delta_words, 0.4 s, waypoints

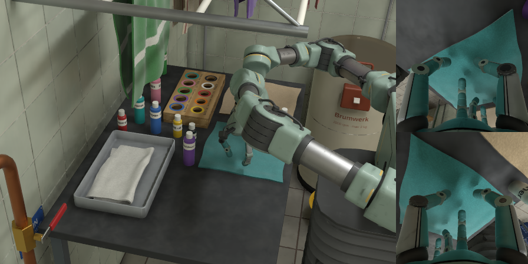R 193 987 1440, 0 100 0, 97 0 -24, 49, tips 0 -32 147, 28 16 147, -29 16 147. L 154 986 1294, 0 100 0, -97 0 24, 50, tips 0 33 146, 28 -16 147, -29 -16 146. Base. Camera 1027, 2 57 82, 100 -3 0

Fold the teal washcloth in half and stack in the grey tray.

R right 3 down 21 away 6 tipaway 0 open 1t500500500i499500500m501500500 L right 3 down 22 away 5 tipaway 0 open 1t500499500i500500500m500500500 B500500500
